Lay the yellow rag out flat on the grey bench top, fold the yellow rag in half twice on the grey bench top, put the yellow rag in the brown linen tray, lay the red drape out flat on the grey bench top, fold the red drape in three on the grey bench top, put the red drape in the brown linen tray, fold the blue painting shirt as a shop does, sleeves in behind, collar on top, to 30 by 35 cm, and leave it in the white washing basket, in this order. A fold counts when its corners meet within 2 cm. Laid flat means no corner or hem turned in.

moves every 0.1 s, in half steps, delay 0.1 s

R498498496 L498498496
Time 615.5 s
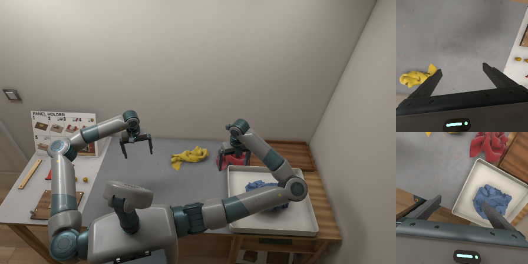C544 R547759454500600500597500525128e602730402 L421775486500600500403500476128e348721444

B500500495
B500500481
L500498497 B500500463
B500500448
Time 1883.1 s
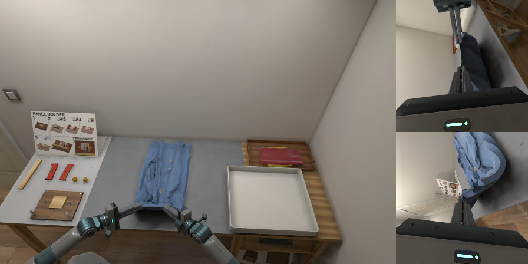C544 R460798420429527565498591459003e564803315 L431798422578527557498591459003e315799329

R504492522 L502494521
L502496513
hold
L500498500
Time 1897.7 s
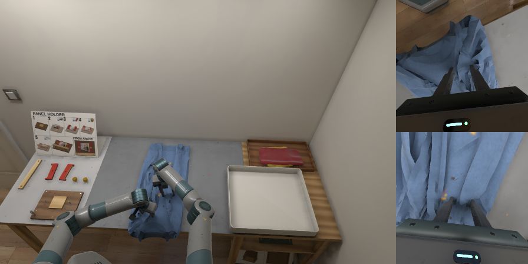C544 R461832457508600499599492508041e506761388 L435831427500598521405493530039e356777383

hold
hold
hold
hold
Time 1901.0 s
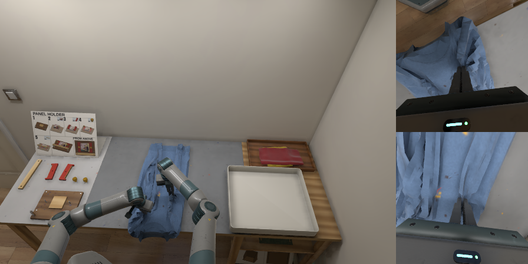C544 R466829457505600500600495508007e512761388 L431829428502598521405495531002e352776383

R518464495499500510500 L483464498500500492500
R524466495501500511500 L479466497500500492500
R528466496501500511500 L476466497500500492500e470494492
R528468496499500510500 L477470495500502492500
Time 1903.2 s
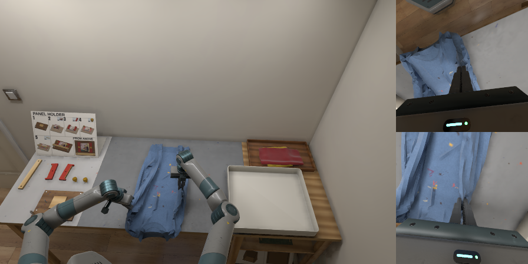C544 R480811456488599501599512506007e533757384 L413812426516597520405510529002e330770376

R540496498499504510500 L450494487498494490500
R544500496499504510500 L450496487500494492500e453504463
R547504496499504510500 L450502484498494493500
R548508495499504510500 L450506484498496493500
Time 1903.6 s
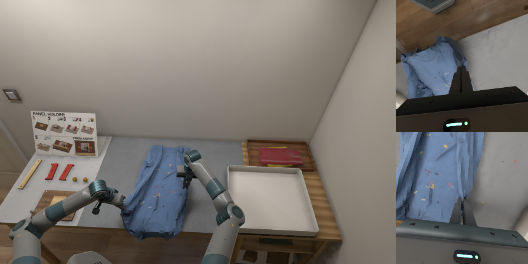C544 R486811456483599501599517504007e538757382 L404812424520596519405515526002e321769370

R549508493502506510500 L448510485498496493500
R551510492500506508500 L448512485498494493500
R549512491500506508500 L448514488498494493500
R546516494499504507500 L451518488498494493500
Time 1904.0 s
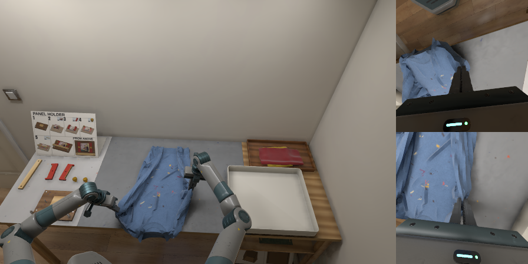C544 R495813455478597501597522501007e547759377 L395814422524595519405520522002e311769361

R542520495499504507500 L453520492
R540524498500504506500 L456524492498494496500
R538530497499506504500 L456528492498496496500
R537534495499506504500 L459532492498496496500
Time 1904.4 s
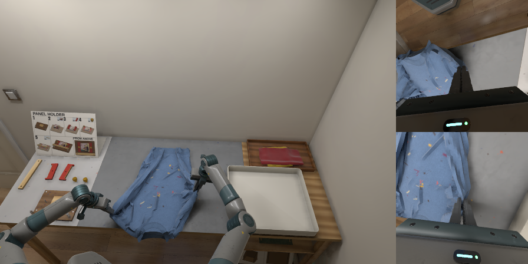C544 R502817455474597501597526498006e550761375 L387818421526595519405523520002e305769355

R538536494 L459534495498496496500
R535536494500504503500e505520486 L462534498498496496500
R527532494500504503500 L469528499
R518526495 L479520497500496497500
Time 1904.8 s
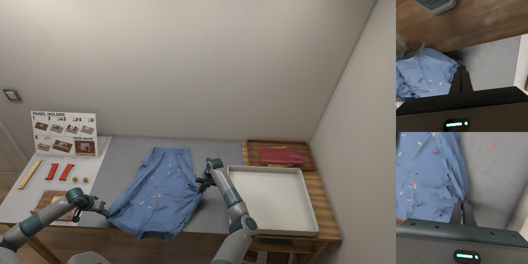C544 R507823454472596501596528496006e552764372 L381823421528594518405525518002e301769350

R511514497500502500500 L487510496
hold
L497500497
hold
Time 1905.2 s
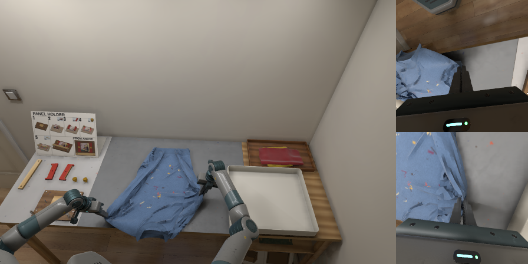C544 R509825454472596502596528495007e553765371 L379825421529594519405526516002e300769348

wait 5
R501502499
R501508499500500497500
R503516500498500496500
R504522498500500494500
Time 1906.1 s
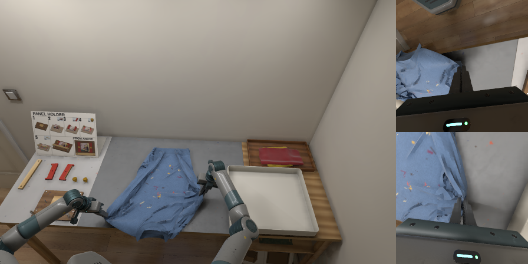C544 R509826454473596502596527495007e552765371 L379825421529594519405526516002e300769348

R506520500
R504516498501500496500
R504508498
hold
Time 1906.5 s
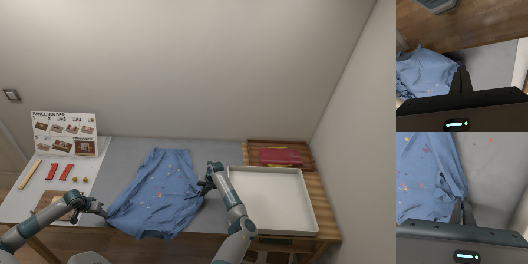C544 R509829454475597501597525495007e551766371 L379825421529594519405526516002e300769348

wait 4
R503498497
hold
hold
R501498499
hold
hold
hold
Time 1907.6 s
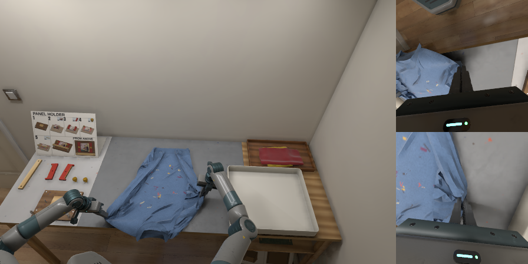C544 R510830454476597501597524495007e551766371 L379825421529594519405526516002e300769348

R501498499500500500529
hold
hold
R500498497
hold
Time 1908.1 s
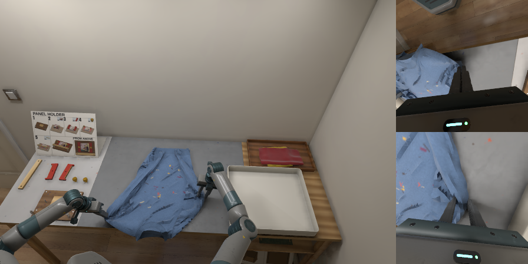C544 R510830454476597501597524495036e551766371 L380825421529594519405526516002e300769348

hold
hold
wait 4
R506488497499500499512
R508476497498500496500
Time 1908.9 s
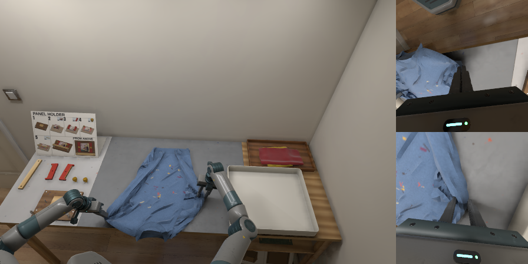C544 R510830454476597501597524495036e551766371 L379825421529594519405526516002e300769348

R505456491500500492500
R496444480501500487500
R482440470503502484500
R468446460506502484500
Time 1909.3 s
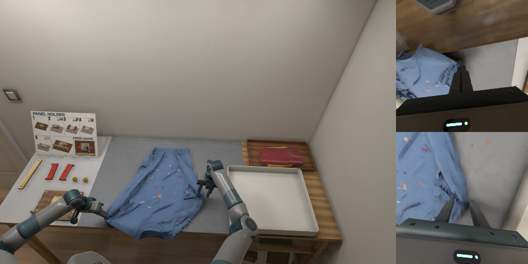C544 R510823453481598501598519495048e553763372 L380825421529594519405526516002e300769348

R460458455506502484500
R452468451508500485500
R449478449505500486500e494512497
R448486442505500486500
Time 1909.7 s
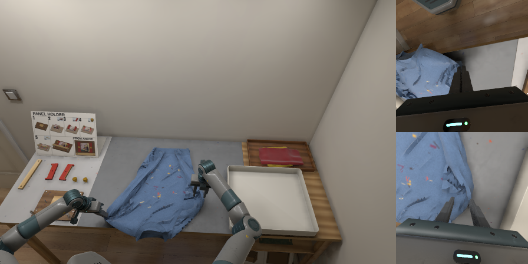C544 R504817446490599506599510494048e555763370 L379825420529594519405526516002e300769348

R448490439504500487500
R447494436504500487500
R447498436504500487500
R447504436502500489500e488498510
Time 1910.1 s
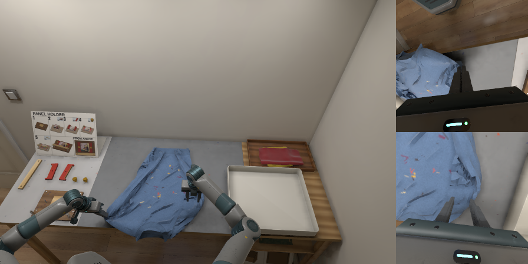C544 R495815436498600508600503494048e554765370 L379825421529594519405526516002e300769348

R450508439501500490500e489488515
R453510441501500490500e492476517
R462510452
R473508464
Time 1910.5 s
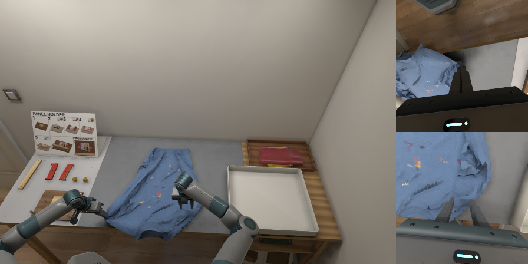C544 R488817428504599510600497494048e553764372 L379825421529594519405526516002e300769348

R486506479499500499500
hold
hold
hold
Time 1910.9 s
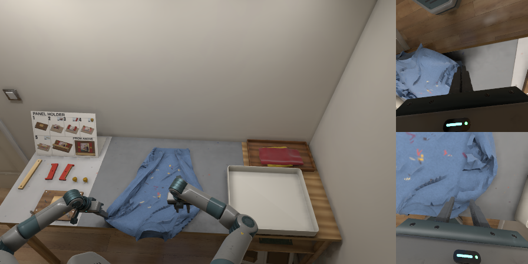C544 R484818424506599510600495494048e552763373 L379825421529594519405526516002e300769348

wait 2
R500504500
R499510504497500503500
R496522507494500503500
R493532510493500505500
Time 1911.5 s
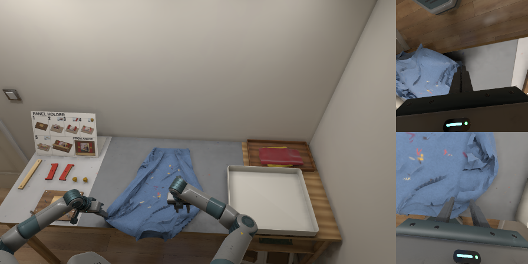C544 R484819424505599509600495494048e552763373 L379825421529594519405526516002e300769348

R493540510492500506500
R492542509493500505500
R495544506492500503500
R494544503493500502500
